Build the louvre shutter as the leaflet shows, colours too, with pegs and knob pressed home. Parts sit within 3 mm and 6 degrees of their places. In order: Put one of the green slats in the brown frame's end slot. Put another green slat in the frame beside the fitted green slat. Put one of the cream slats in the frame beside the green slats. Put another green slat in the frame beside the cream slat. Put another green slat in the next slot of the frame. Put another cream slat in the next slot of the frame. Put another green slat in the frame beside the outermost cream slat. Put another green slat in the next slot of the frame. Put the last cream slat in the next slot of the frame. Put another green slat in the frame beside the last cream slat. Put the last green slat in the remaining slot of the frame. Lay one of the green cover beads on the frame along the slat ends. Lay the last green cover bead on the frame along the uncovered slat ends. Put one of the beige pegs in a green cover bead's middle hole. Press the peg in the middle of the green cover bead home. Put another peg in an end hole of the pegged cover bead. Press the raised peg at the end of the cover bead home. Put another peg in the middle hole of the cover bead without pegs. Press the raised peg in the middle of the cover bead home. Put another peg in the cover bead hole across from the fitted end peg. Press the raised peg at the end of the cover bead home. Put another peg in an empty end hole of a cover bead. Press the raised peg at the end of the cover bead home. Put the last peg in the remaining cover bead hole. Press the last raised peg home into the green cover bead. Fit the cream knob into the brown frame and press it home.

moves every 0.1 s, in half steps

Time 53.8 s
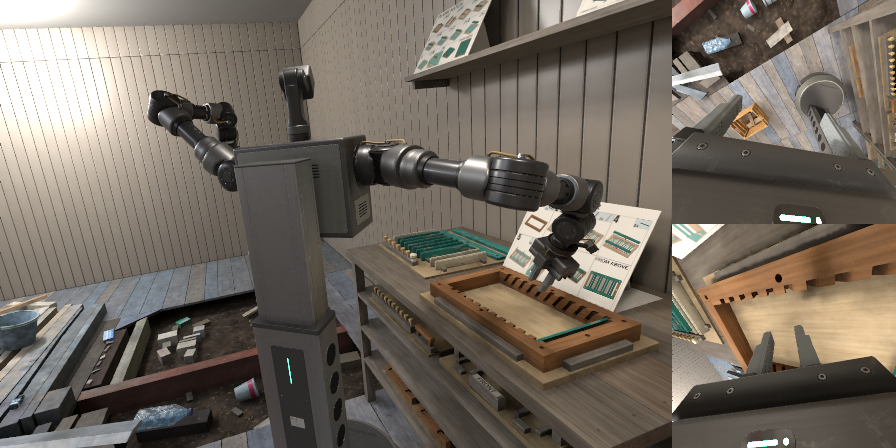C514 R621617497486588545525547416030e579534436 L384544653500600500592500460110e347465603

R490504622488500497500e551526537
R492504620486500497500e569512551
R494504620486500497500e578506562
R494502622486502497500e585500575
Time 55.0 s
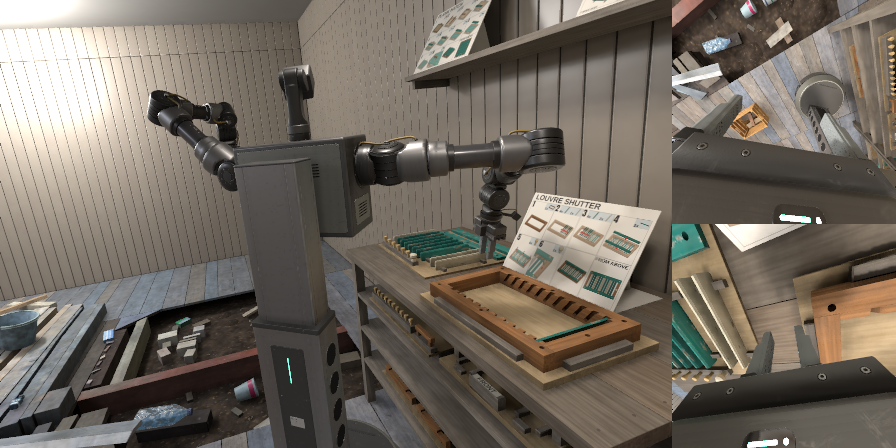C514 R613618564494598520525521406030e622526494 L384544653500600500592500460110e347465603

R472500616486500497500
R474500618486500497500
R476500618488502497500
R476500620490502497500
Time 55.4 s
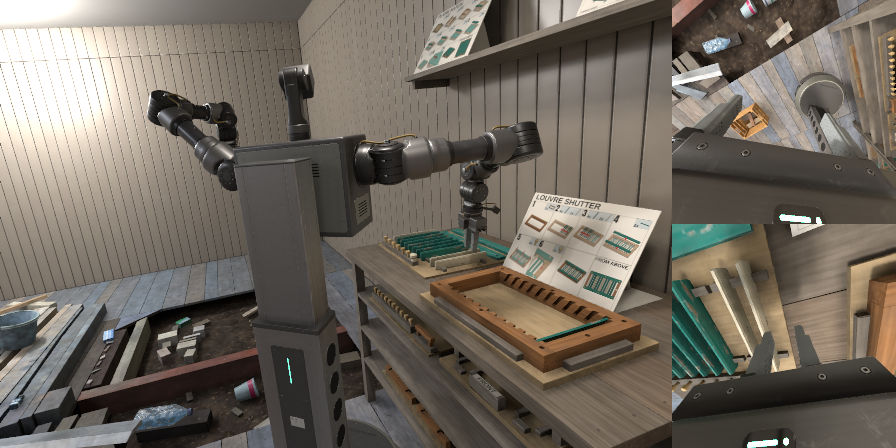C514 R608618590497599510525511404030e625523526 L384544653500600500592500460110e347465603

R478498618490502497500
R482498619490500497500e464490637
R482500619492500497500e452490634
R484502617492500497500e445498627
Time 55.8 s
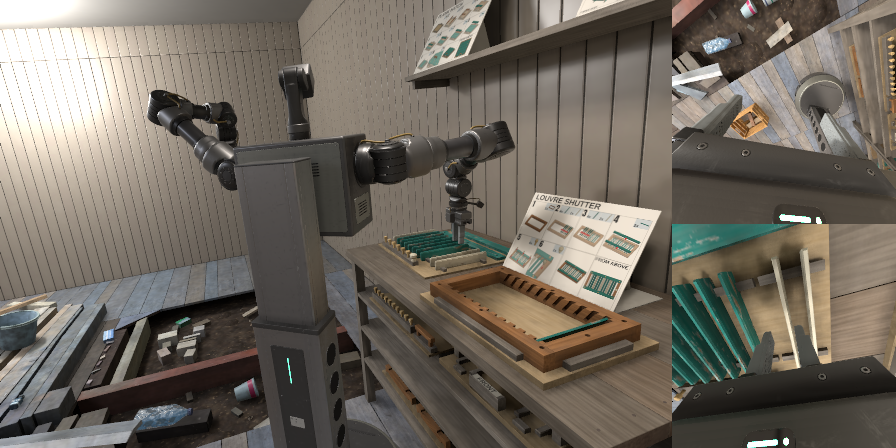C514 R604618613498600504525504403030e617521554 L384544653500600500592500460110e346465603

R485508607492500497500e440506617
R487518585494500497500e446516593
R490528559
R497530530
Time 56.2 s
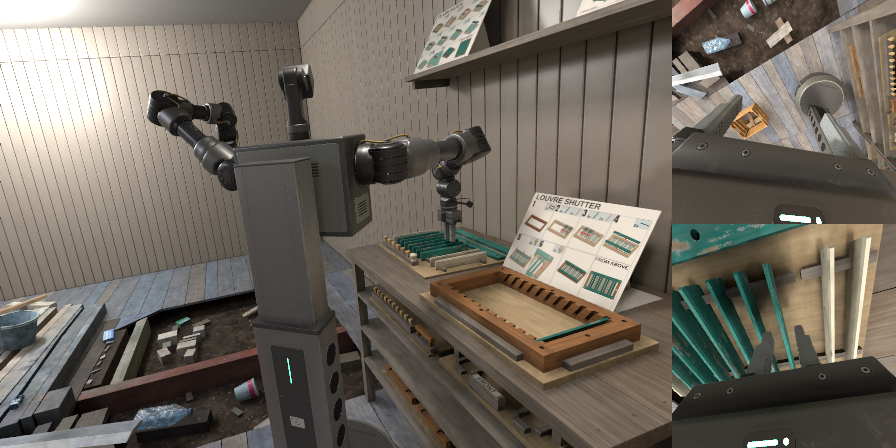C514 R601622627499600500525500403030e607524573 L384544653500600500592500460110e346465603

R501524512500500498500
R502516500
R500510500
hold
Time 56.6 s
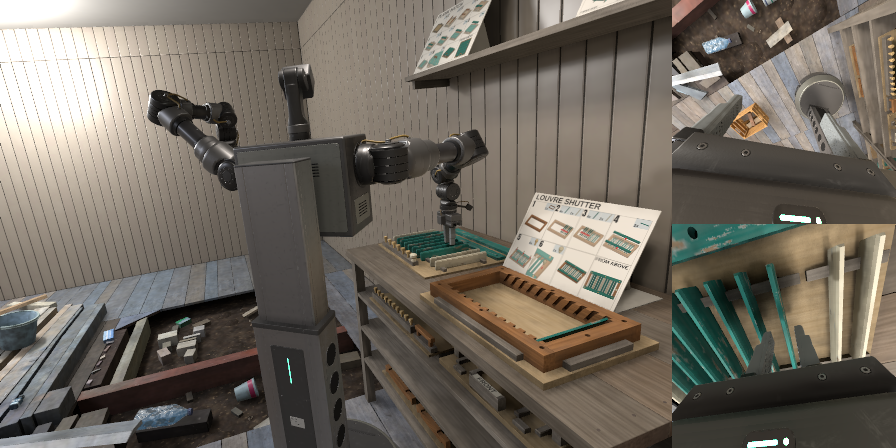C514 R601625629500600500525500403030e605526575 L384544653500600500592500460110e346465603

hold
hold
hold
R500518498
R500534498
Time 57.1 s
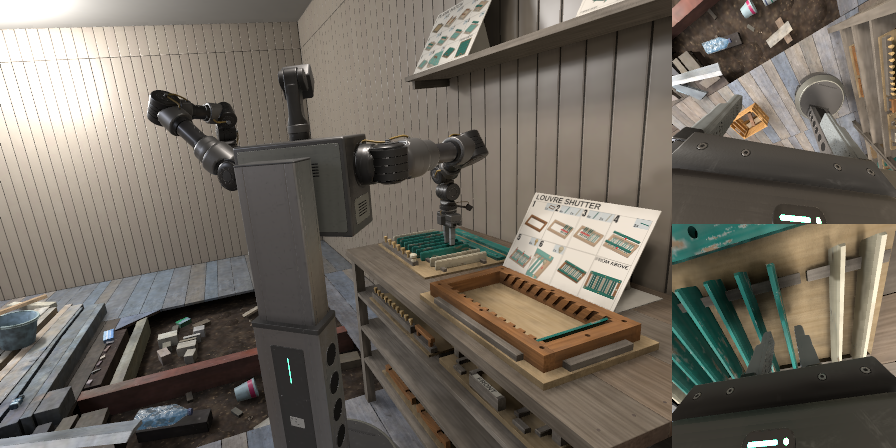C514 R601626629500600500525500403030e605527575 L384544653500600500592500460110e346465603

R500542498
R500532502
R500520500
hold
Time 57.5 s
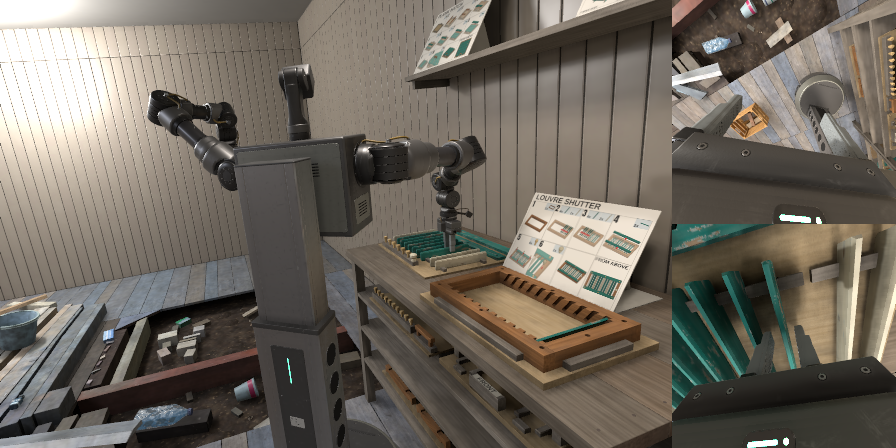C514 R601632629500600500525500403030e604531576 L384544653500600500592500460110e346465603

hold
R500498498500502500470
hold
hold
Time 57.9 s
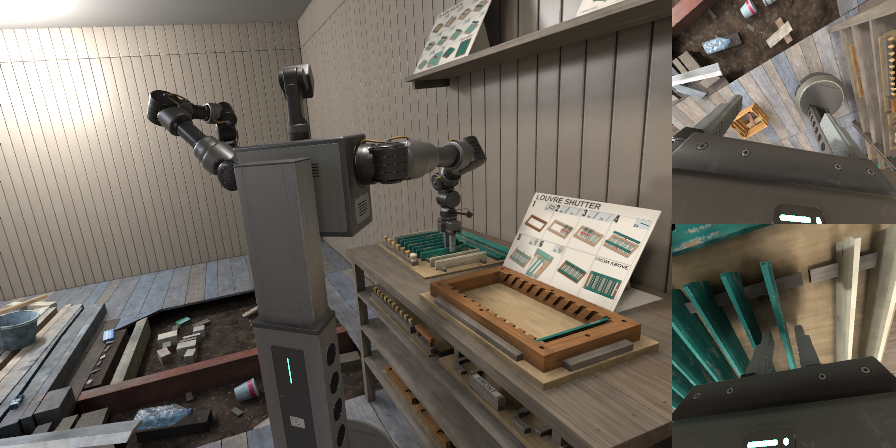C514 R601633629500600500524500403028e604531576 L384544653500600500592500460110e346465603

hold
R500500500
hold
R500496500
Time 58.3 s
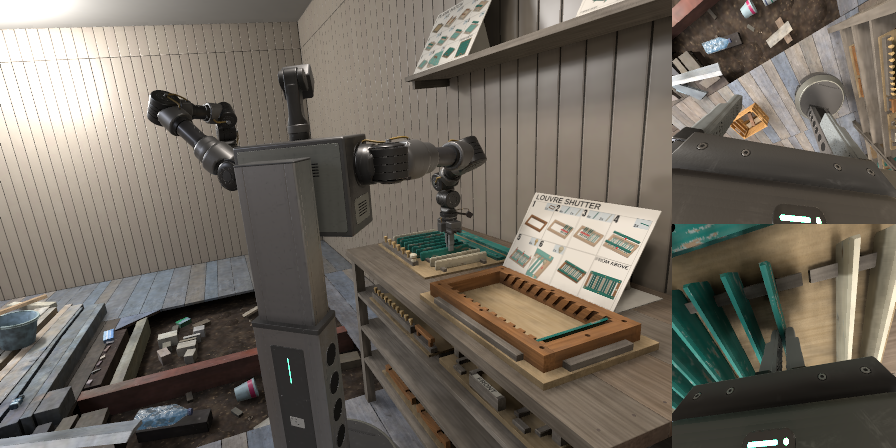C514 R601633629500600500524500403007e604531576 L384544653500600500592500460110e346465603

R500476500
R500452500
R500426498
R501416492
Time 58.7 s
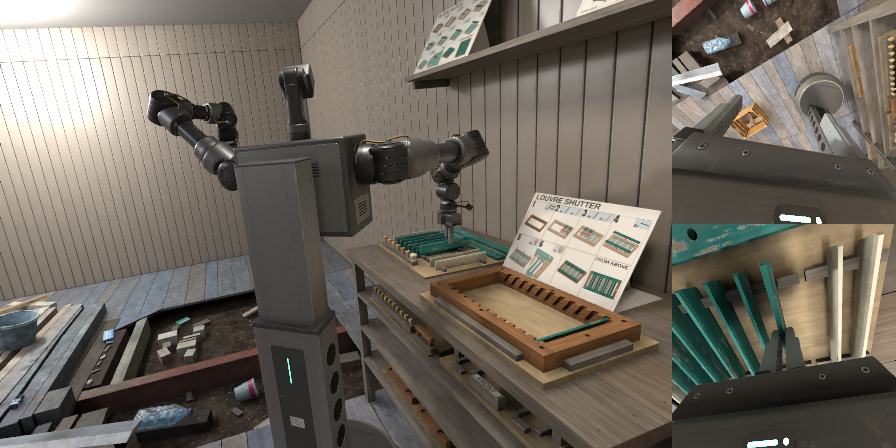C514 R601623628500600500524500403007e605527575 L384544653500600500592500460110e346465603

R502430476502498500500
R505456454504498502500
R512482421506500503500e551480415
R516494397506500503500
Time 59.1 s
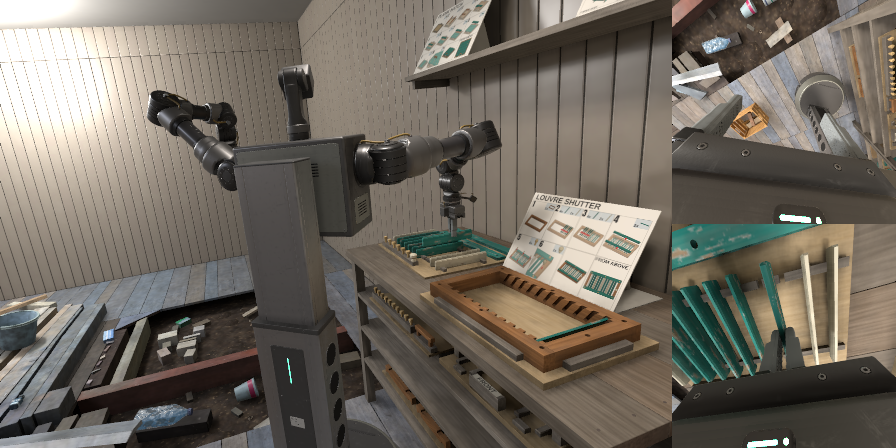C514 R603615618500600503524503403007e612520564 L384544653500600500592500460110e346465603

R518500381508500503500
R516500379508498505500
R518500379510500505500
R518498381508500503500
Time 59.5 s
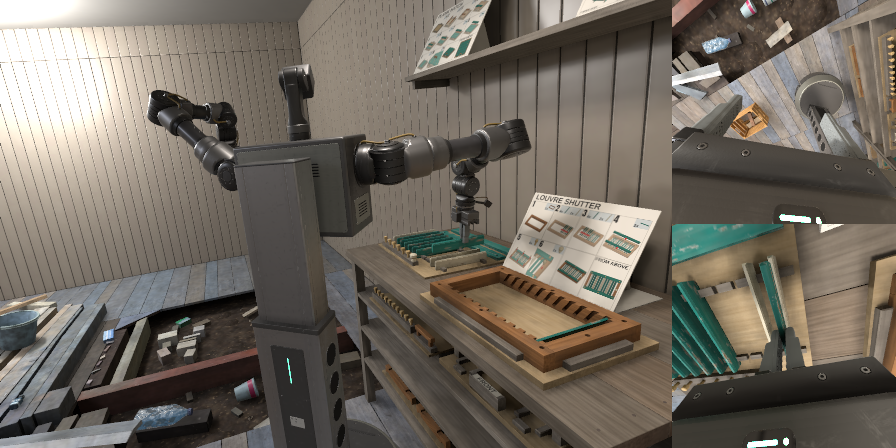C514 R607615595497600509525510404007e622520539 L384544653500600500592500460110e347465603

R520500383510500503500
R522500384512498503500
R526500382514498505500
R528498380514498505500
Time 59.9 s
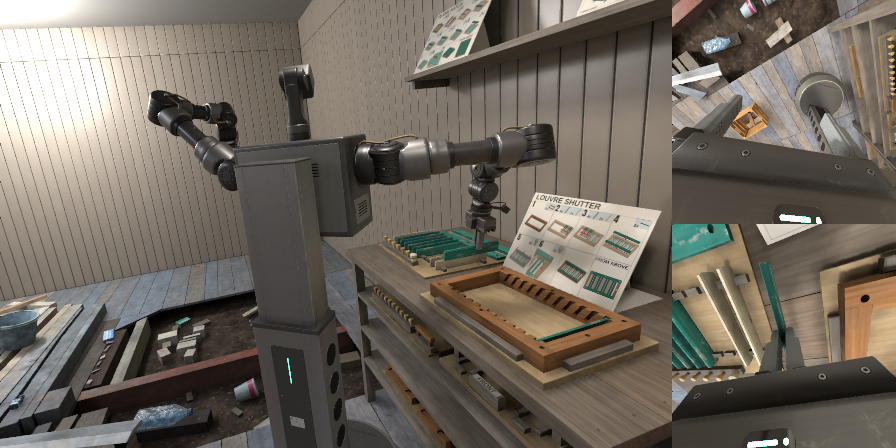C514 R610615575496599516525517405007e625524508 L384544653500600500592500460110e346465603

R526500382514498503500
R526500382514498503500
R522498386514500503500e435540345
R520498383514500505500e424540352
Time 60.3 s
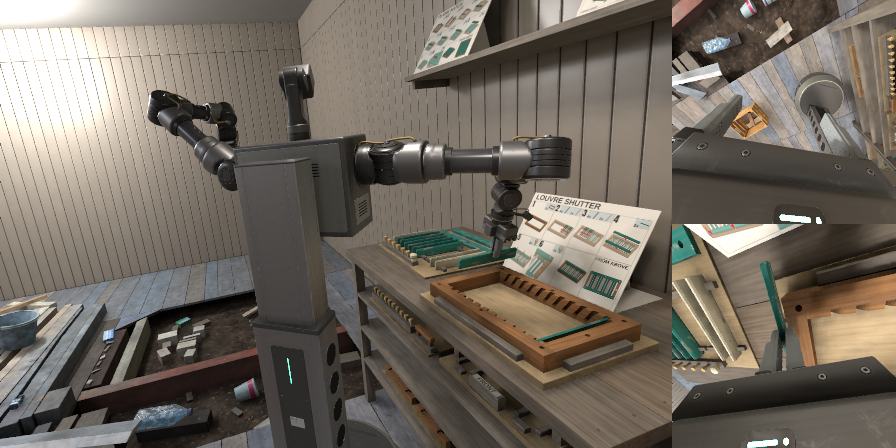C514 R616615552493597525526526407007e616530477 L384544653500600500592500460110e346465603

R516500385516498506500e415540365
R516500379514498503500e410530378
R510500378514500503500e406526392
R506498382514500503500e410518411
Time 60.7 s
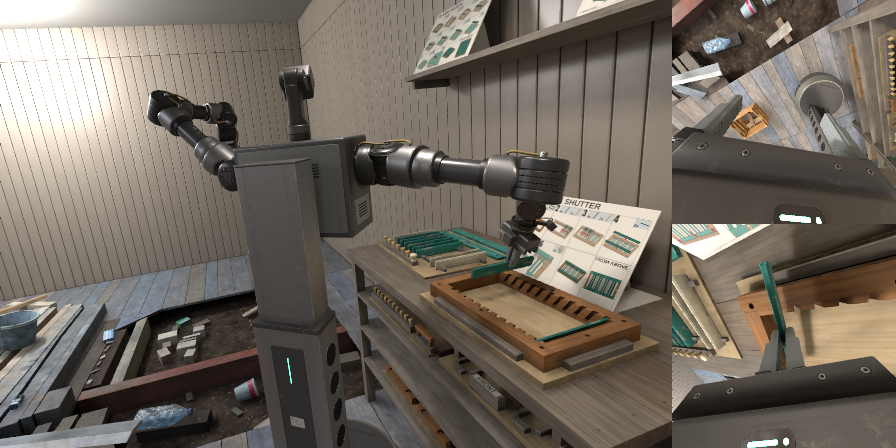C514 R619614526489593536525537411007e599537452 L384544652500600500592500460110e347465603

R506498382514498503500e409508421
R506498382514498503500e420500436
R508500380514500503500e431492447
R508500380512500505500e442484460
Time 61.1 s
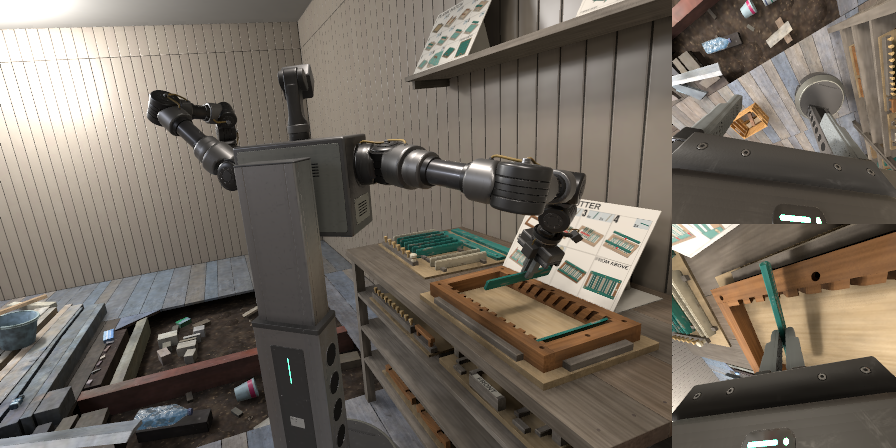C514 R620614503487589544525546415007e583537439 L384544653500600500592500460110e346465603

R510500380510500503500e457478470
R512498381510498503500e470476481
R514498381510498503500e489458491
R516498381508500503500e506446499
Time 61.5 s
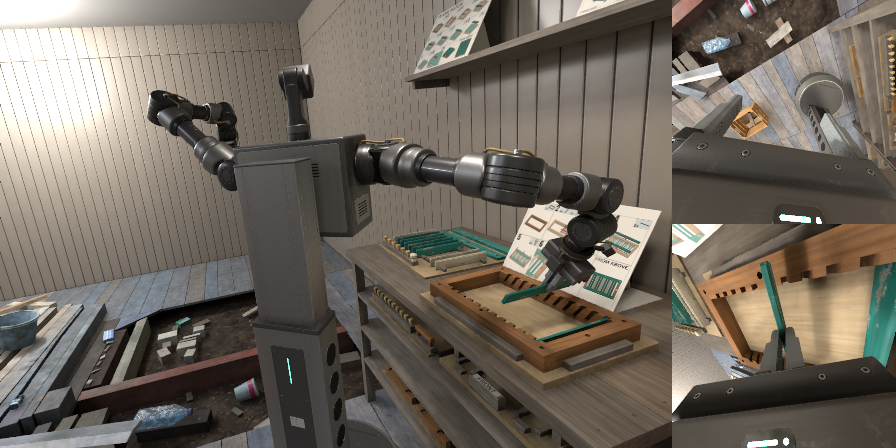C514 R623614480484585551525553419007e577532434 L384544652500600500592500460110e346465603

R516500381506500503500
R515502387508500501500
R513508407506498501500
R511516433504498500500
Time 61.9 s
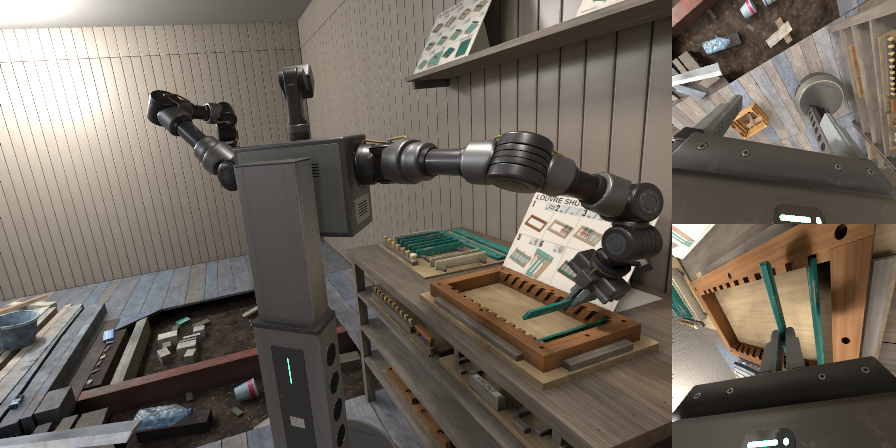C514 R625614461484582554524557421007e582525437 L384544653500600500592500460110e346465603

R506520460
R502518478
R501512494
R500508498
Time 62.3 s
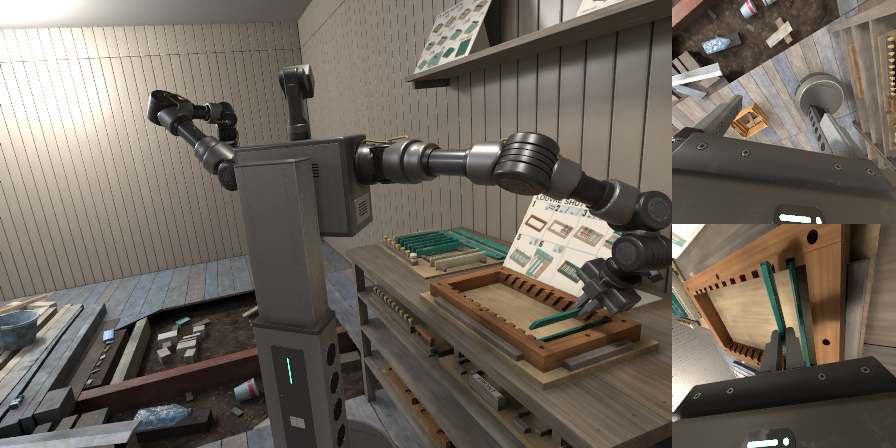C514 R626618456483582555525557422007e586526439 L384544653500600500592500460110e347465603

R500504500
hold
hold
R497510508
R492518515
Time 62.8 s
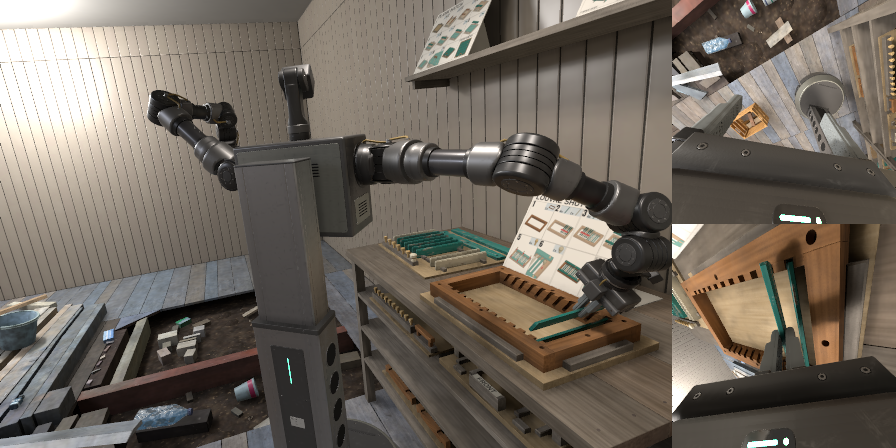C514 R626619456483582555525557422007e586527439 L384544653500600500592500460110e347465603

R492524517
R495522514
R495520514
R494522516
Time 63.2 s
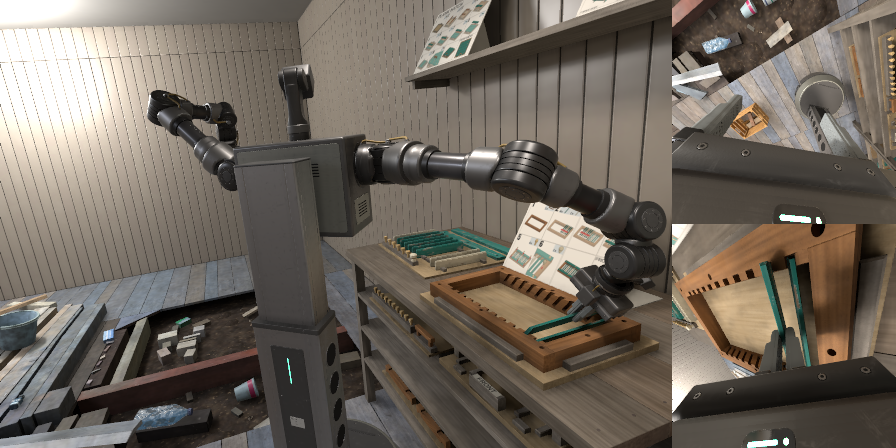C514 R625623459483582555525557422007e584530439 L384544653500600500592500460110e347465603

R494526520
R494530520
R494526518
R497520514
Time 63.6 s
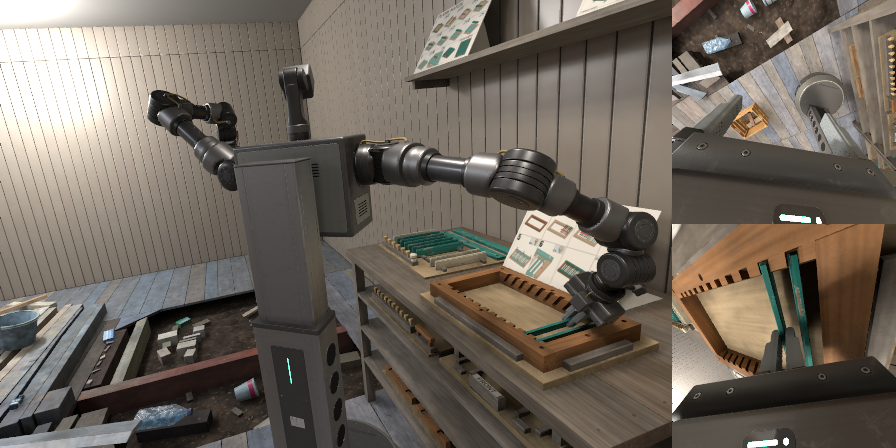C514 R624628463483582555525557422007e584534438 L384544653500600500592500460110e347465603

R497510508
hold
hold
R500500500
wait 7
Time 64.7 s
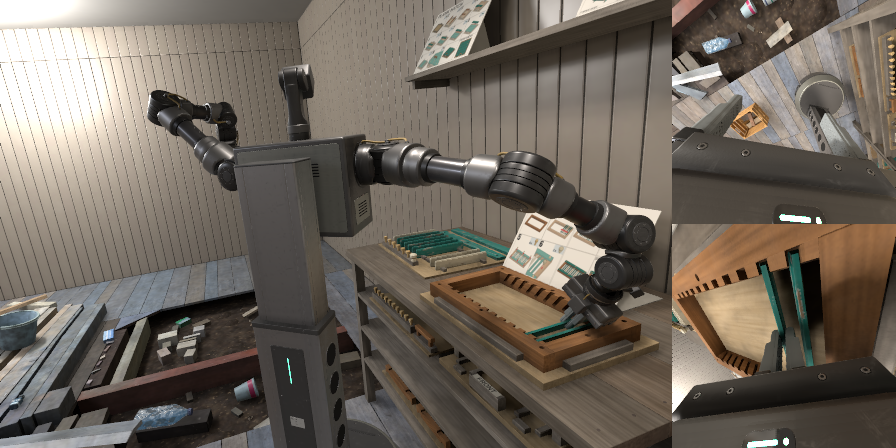C514 R624629463483582555525557422007e583535438 L384544653500600500592500460110e347465603

R500500500500500500510
R500500500500500500506
hold
hold
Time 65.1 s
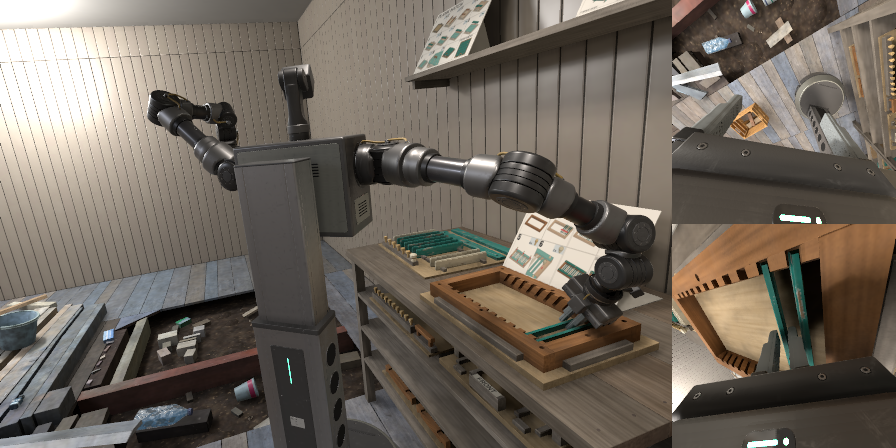C514 R624630463483582555525557422013e583535438 L384544653500600500592500460110e347465603

R500498498
R503486492
R506472484
R506456477
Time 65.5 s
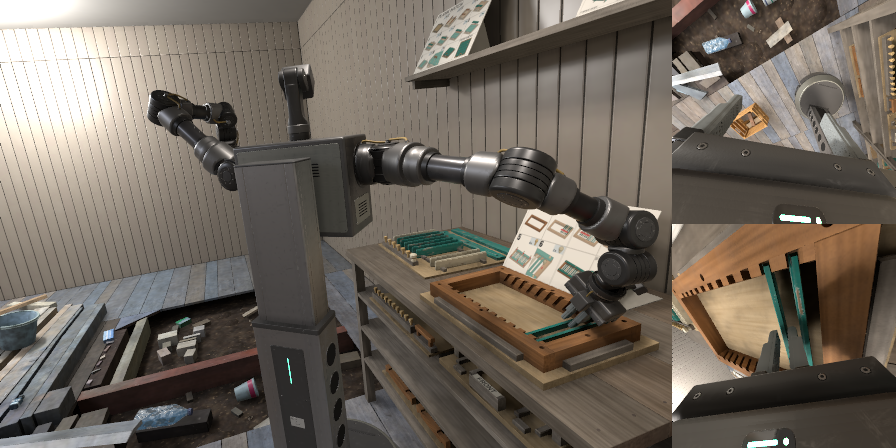C514 R624626461483582555525557422013e584533438 L384544653500600500592500460110e347465603

R507444475
R503442488
R497450514500500502504
R490468555498500500500
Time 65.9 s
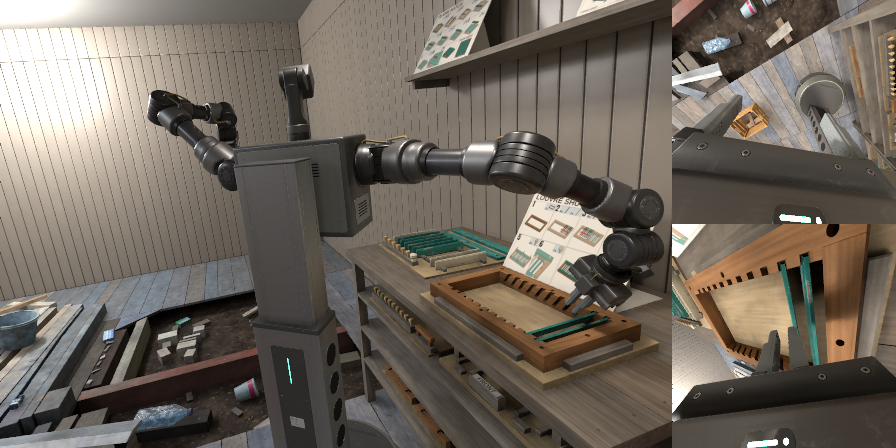C514 R625616461483582554524557421013e583525437 L384544652500600500592500460110e347465603

R487482587494502499510
R487496609492502497500e468528479
R486506615490502497505e483536490
R488510617490500497500e500540502
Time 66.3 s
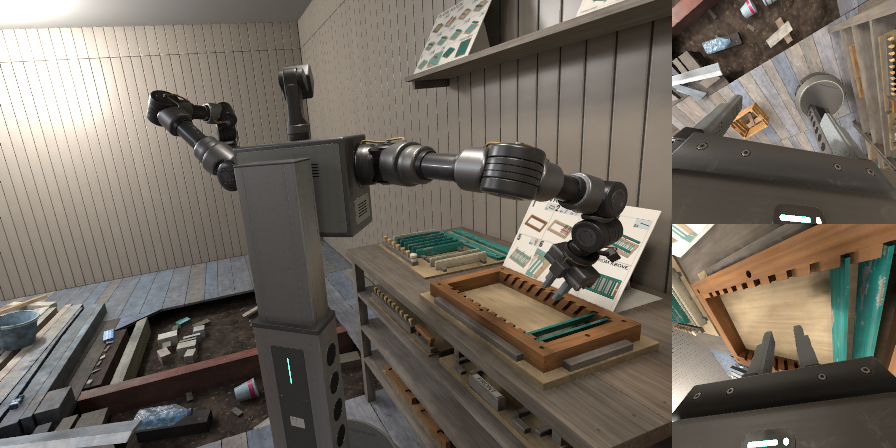C514 R622616482485586549524552418028e577529434 L384544653500600500592500460110e347465603

R492510620490500497500
R494508618488500497500
R496508618486502497500
R498506620484502496500
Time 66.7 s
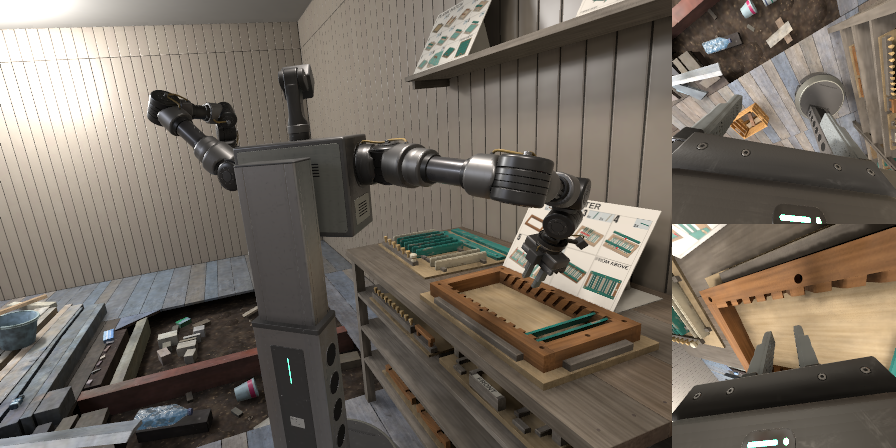C514 R621617505487590542525544414028e583534438 L384544652500600500592500460110e347465603

R500504619482502494503e575510558
R500502621482502494500e585506573
R498500618482502494500e590498585
R492500616482502496500e593488600
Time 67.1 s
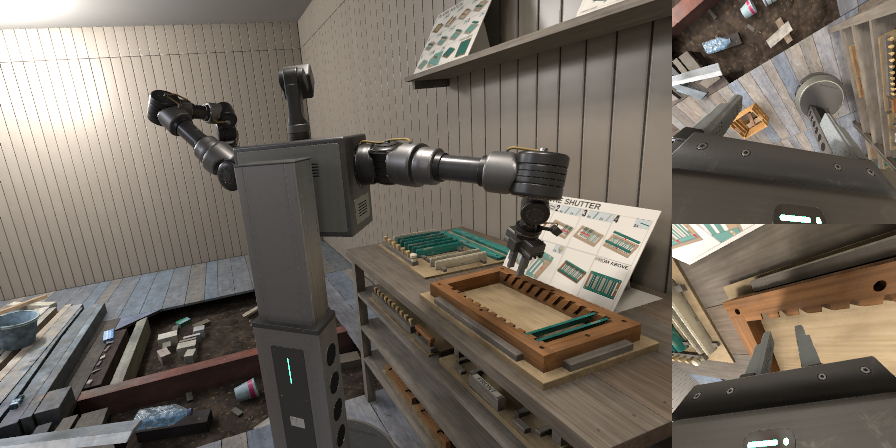C514 R620618527491595531525532409031e599534451 L384544653500600500592500460110e346465603

R486500617482500496500
R482500617482500494500
R476502614482502494500
R474500616482502494500
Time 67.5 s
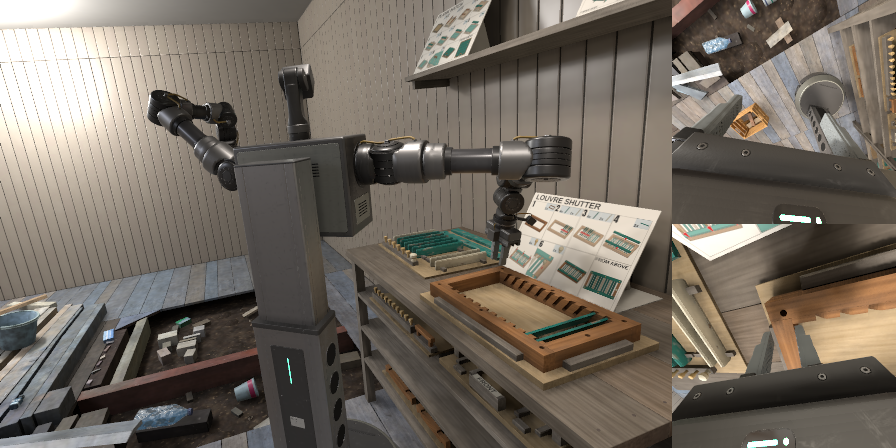C514 R616618550494598519525520405031e616530476 L384544653500600500592500460110e347465603

R475500614482502496500
R476500616484502496500
R480500617486502497500
R482498619488500495500e510478664
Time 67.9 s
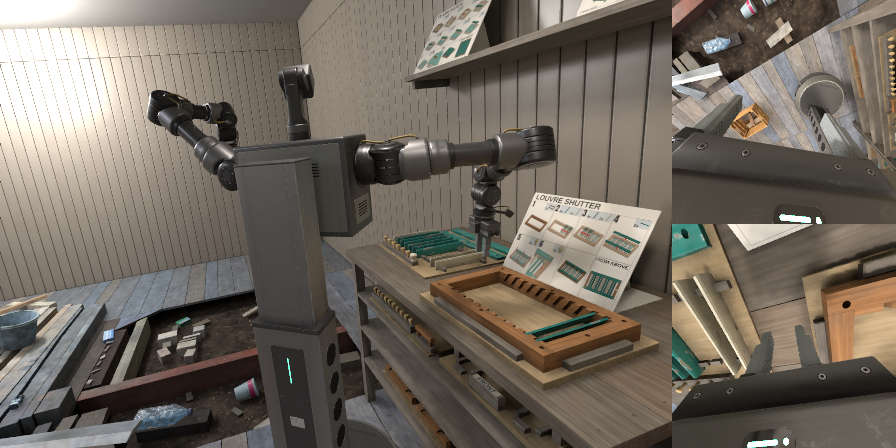C514 R612618572497600509525509404031e625525508 L384544653500600500592500460110e346465603

R484500617488500497500e498476661
R486502617488500497500e486482655
R487508605490502497500
R490520583492500497500
